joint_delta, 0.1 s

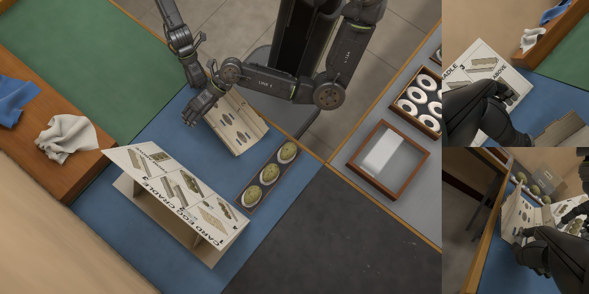R joints 55 48 -101 103 59 -23 -6, 396 -102 8, 1 3 -100, 36 93 3, 0, tips 28 66 79, 24 92 102, 5 34 54, -8 32 49, -18 31 46. L joints 33 17 -66 98 -8 -67 61, 517 -23 87, 26 -4 -96, -95 18 -26, 61, tips 12 -2 104, 18 -76 105, 3 -76 105, -11 -76 102, -23 -77 91. Torso joints 811. Base. Camera 890 391 1419, -24 -20 -95, -64 77 1

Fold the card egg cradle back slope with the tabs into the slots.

R499494498494494488503500t500500500i500490503m500499500r500500500l500500500 L531490500460564514472501t500500500i500500500m500500499r500500500l500500500 B500500500
